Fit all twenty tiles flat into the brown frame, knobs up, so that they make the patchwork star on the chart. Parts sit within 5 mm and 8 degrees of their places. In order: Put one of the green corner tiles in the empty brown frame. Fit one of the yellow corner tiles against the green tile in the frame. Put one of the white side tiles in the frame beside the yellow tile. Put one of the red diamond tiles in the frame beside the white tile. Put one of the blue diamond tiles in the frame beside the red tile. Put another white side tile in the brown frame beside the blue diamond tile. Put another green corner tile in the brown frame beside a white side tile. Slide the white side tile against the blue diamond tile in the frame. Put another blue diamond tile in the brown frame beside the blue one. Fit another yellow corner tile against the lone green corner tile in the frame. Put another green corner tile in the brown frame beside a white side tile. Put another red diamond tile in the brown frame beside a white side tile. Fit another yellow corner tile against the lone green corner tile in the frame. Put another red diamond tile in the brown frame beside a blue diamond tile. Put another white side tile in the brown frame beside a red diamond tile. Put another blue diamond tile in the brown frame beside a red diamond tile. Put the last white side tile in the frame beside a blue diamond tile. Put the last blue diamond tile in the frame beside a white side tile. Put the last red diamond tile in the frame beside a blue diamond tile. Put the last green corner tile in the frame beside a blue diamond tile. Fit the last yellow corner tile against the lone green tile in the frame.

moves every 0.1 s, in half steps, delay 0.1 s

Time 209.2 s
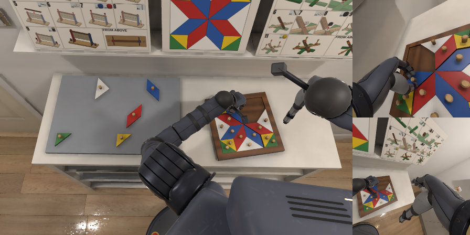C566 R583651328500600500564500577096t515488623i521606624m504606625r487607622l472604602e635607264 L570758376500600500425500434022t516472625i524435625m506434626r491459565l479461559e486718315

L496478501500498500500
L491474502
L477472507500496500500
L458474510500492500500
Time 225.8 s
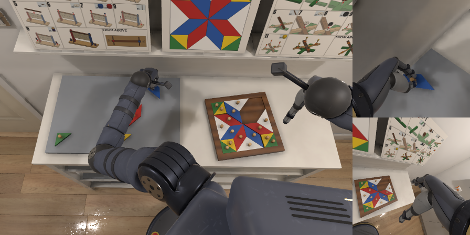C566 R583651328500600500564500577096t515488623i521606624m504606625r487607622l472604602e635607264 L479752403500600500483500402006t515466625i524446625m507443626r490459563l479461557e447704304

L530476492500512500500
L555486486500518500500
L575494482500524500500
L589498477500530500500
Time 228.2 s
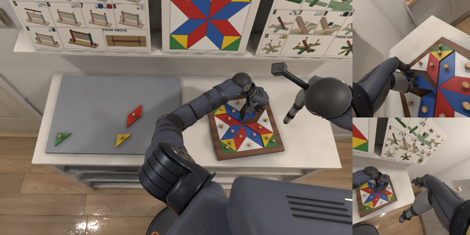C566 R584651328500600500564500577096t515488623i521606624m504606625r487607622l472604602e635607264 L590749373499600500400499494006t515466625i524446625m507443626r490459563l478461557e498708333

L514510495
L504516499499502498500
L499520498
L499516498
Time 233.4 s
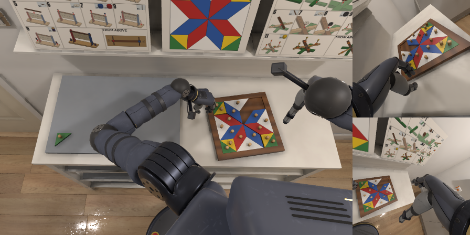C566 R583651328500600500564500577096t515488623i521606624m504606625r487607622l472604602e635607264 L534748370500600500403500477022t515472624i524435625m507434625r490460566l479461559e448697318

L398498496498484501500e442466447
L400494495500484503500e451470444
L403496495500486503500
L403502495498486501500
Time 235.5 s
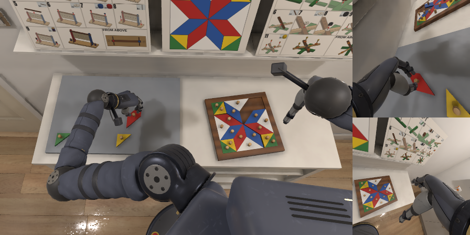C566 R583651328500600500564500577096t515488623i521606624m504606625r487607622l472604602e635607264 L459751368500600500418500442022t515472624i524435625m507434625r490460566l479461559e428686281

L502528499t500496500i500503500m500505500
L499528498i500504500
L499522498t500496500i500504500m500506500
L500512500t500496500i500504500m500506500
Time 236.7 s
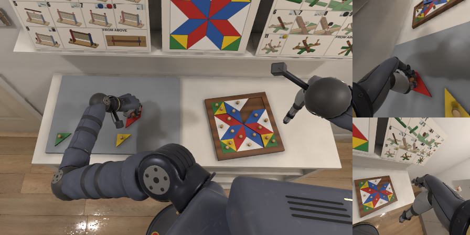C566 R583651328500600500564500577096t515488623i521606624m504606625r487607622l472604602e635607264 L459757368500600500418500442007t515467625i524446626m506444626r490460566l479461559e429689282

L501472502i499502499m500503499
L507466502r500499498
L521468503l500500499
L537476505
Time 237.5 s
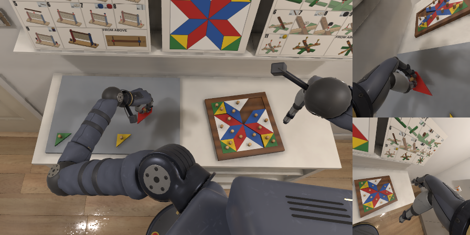C566 R583651328500600500564500577096t515488623i521606624m504606625r487607622l472604602e635607264 L475748370500600500419500441006t515466625i523446625m506444626r490459563l478461557e427685284

L606500505
L604500507502496499500
L606498505
L607494504500496500500
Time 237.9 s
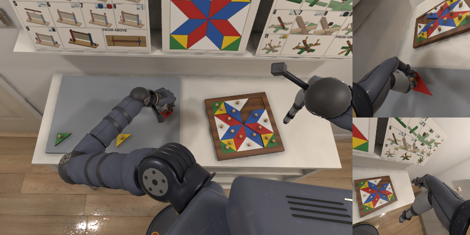C566 R583651328500600500564500577096t515488623i521606624m504606625r487607622l472604602e635607264 L498749371500600500421500439006t515466625i523446625m506444626r490459563l478461557e431690293

L609496505500496500500e552548544
L607500507500496500500e564554542
L607502507500496497500
L604504507500496497500
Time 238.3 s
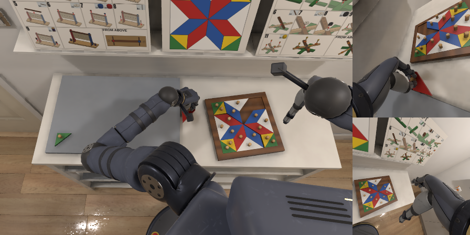C566 R583651328500600500564500577096t515488623i521606624m504606625r487607622l472604602e635607264 L522748373499600500423499436006t515466625i523446625m506444626r490459563l478461557e443700303

L604502509500496500500
L604498512500496500500
L606498511
L607500510502496499500
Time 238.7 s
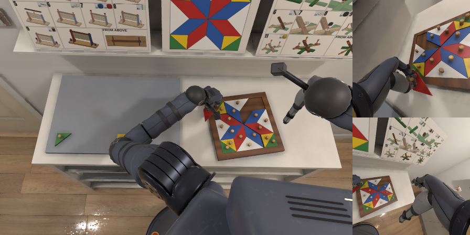C566 R583651328500600500564500577096t515488623i521606624m504606625r487607622l472604602e635607264 L546749375500600499425499434006t515466625i523446625m506444626r490459563l478461557e461710312

L607500510
L606496508500496500500
L600496508
L592498504502498499500t499496499i500501500m500504498
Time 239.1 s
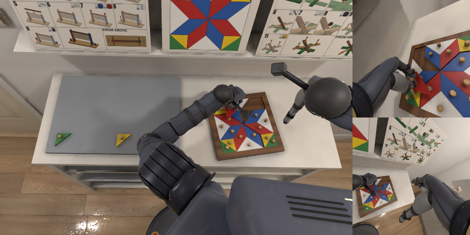C566 R583651328500600500564500577096t515488623i521606624m504606625r487607622l472604602e635607264 L569749377500600499427499432006t515466625i523446625m506444626r490459563l478461557e483715318

L572500503502498499500
L552502502502498499500
L533506501
L517510498
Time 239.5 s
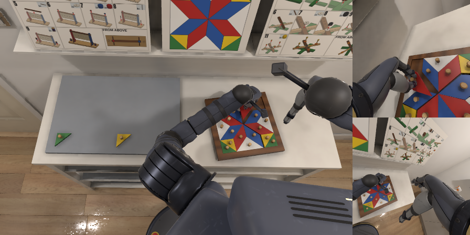C566 R584651328500600500564500577096t515488623i521606624m504606625r487607622l472604602e635607264 L584749378500600500427500431006t515466625i524446626m507444626r490459563l478461557e498716321

L507516499
L502520499
L500518500
L500514500
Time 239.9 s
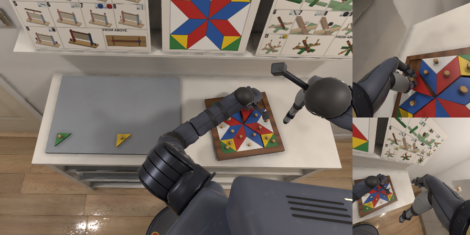C566 R583651328500600500564500577096t515488623i521606624m504606625r487607622l472604602e635607264 L586753378500600500428500431006t515466625i524446626m507444626r490459563l478461557e500716320

L499508498500498500500
hold
L500500500
hold
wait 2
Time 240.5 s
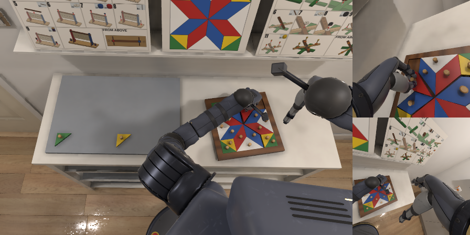C566 R584651328500600500564500577096t515488623i521606624m504606625r487607622l472604602e635607264 L586755378500600500428500430006t515466625i524446626m507444626r490459563l478461557e500717319

L499502498500498500500
L499506498500494500500
L500512500
L500514500
L497510500
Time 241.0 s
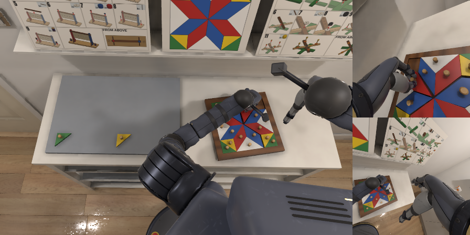C566 R584651328500600500564500577096t515488623i521606624m504606625r487607622l472604602e635607264 L586756378500600500430500429006t515466625i524446626m507444626r490459563l478461557e501717319

L494506500500498500500
L494502500
L494500500
hold
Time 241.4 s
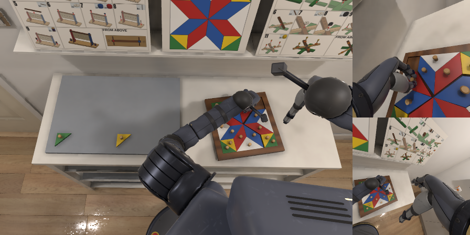C566 R584651328500600500564500577096t515488623i521606624m504606625r487607622l472604602e635607264 L585758378500600500431500428006t515466625i524446626m507444626r490459563l478461557e500717318

L500502500t500497499m500502499
Lt500499500m500501500
Lt500501500i500499500m500499500
Lt500502500i500498500m500498500
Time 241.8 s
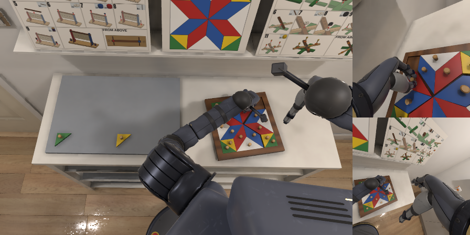C566 R584651328500600500564500577096t515488623i521606624m504606625r487607622l472604602e635607264 L585758378500600500431500428006t515466625i524446626m507444626r490459563l478461557e500718318

Lt500503500i500496500m500496500
Lt500505500i500495500m500496500
Lt500505500i500490500m500492500r500500501l500500501
Lt500503500i500492500r500500502l500500502
Lm500496500
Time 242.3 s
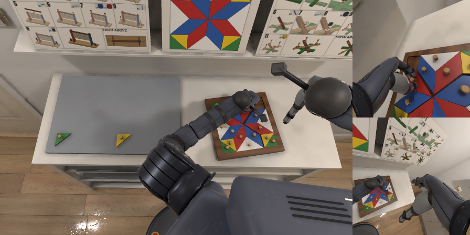C566 R584651328500600500564500577096t515488623i521606624m504606625r487607622l472604602e635607264 L584758378500600500431500428018t515472625i524440626m507438626r490459563l478461557e500718318

Lt500499500r500500502
Lr500501501l501500501
Lr500501501
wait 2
L500494500
L500486500
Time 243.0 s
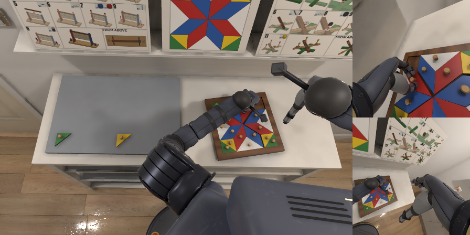C566 R584651328500600500564500577096t515488623i521606624m504606625r487607622l472604602e635607264 L584758378500600500431500428022t515472625i524435626m507434626r490460566l479461559e500717318

L497478500
L490474498500498500500
L475474496500494500500
L455476494500490500500
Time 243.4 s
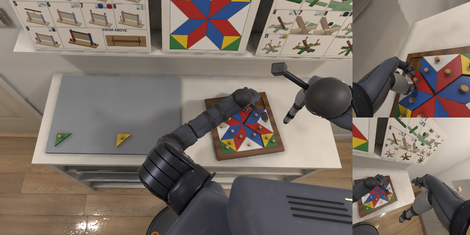C566 R584651328500600500564500577096t515488623i521606624m504606625r487607622l472604602e635607264 L584753378500600500431500428022t515472625i524435626m507434626r490460566l479461559e499717318

L431476491500486500500
L412480487498482501500
L399488485498480501500
L392496486500478500500
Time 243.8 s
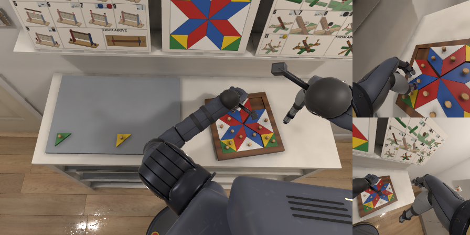C566 R584651328500600500564500577096t515488623i521606624m504606625r487607622l472604602e635607264 L566748375500600500441500419022t515472625i524435626m507434626r490460566l479461559e488718314

L392502486500478500500
L393504485498478501500
L395504483500478503500
L395502483501476502500
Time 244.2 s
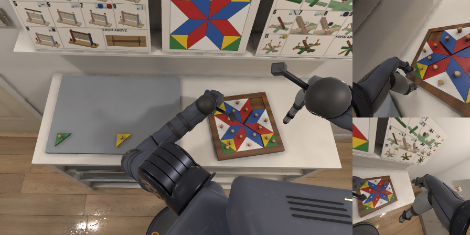C566 R583651328500600500564500577096t515488623i521606624m504606625r487607622l472604602e635607264 L542748372501600500455500411022t515472625i524435626m507434626r490460566l479461559e470718304

L393502482500476500500
L392502483498478501500e444480437
L392500480498478501500
L394498476500478500500
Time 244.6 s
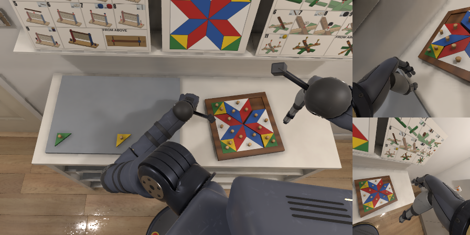C566 R583651328500600500564500577096t515488623i521606624m504606625r487607622l472604602e635607264 L521749369500600500470500405022t515472625i524435626m507434626r490460566l479461559e456714291

L396498479500478500500
L400500484500478503500
L398500484500476503500
L393498482500476500500
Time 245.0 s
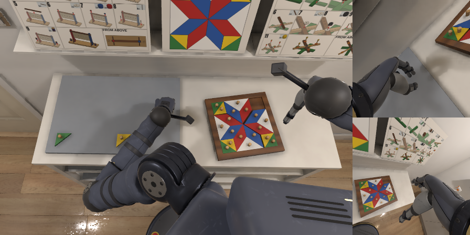C566 R583651328500600500564500577096t515488623i521606624m504606625r487607622l472604602e635607264 L495748364500600500489500401022t515472625i524435626m507434626r490460566l479461559e446707276

L392496480500478500500
L391496479498478501500
L391496476498478501500
L392498475501478502500
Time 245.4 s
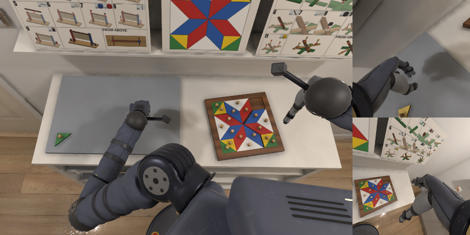C566 R583651328500600500564500577096t515488623i521606624m504606625r487607622l472604602e635607264 L471747360501600500506500400022t515472625i524435626m507434626r490460566l479461559e441699263

L394502476501476502500
L397504476500476500500e511492458
L397504476498478501500e528512465
L398504478498478501500e527514473
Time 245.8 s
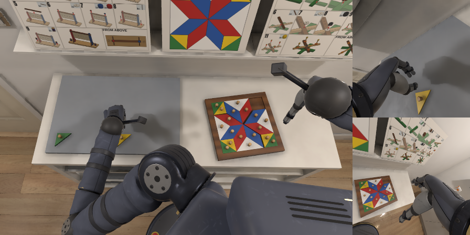C566 R583651328500600500564500577096t515488623i521606624m504606625r487607622l472604602e635607264 L447748354501600500524500403022t515472625i524435626m507434626r490460566l479461559e440694252

L396504479500478500500
L392502480501478502500
L392500480500476503500
L395498483500476500500e504510507
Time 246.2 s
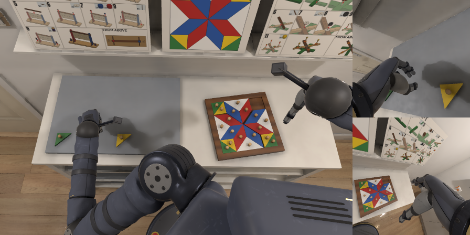C566 R584651328500600500564500577096t515488623i521606624m504606625r487607622l472604602e635607264 L423748350500600500540500408022t515472625i524435626m507434626r490460566l479461559e442694248

L392498483500478500500e503512513
L392500480500478503500e502512517
L401504481500480503500e503518521
L415512482500482500500e499512523
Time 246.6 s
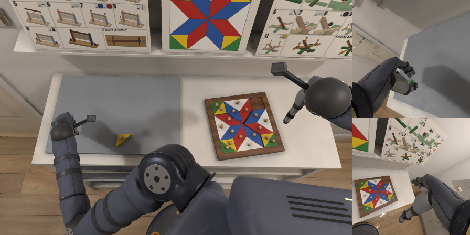C566 R584651328500600500564500577096t515488623i521606624m504606625r487607622l472604602e635607264 L399748346500600500555500417022t515472625i524435626m507434626r490460566l479461559e442695250

L434512483500486500500
L453510488500488503500
L471508491500492503500
L485508495
